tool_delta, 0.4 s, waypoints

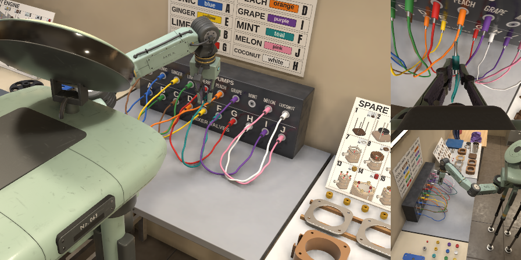R 65 709 1363, 7 98 21, 95 1 -33, 15. Base. Camera 923, 2 52 85, 100 -4 0

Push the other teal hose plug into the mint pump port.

R521595510495502520485 B500501500
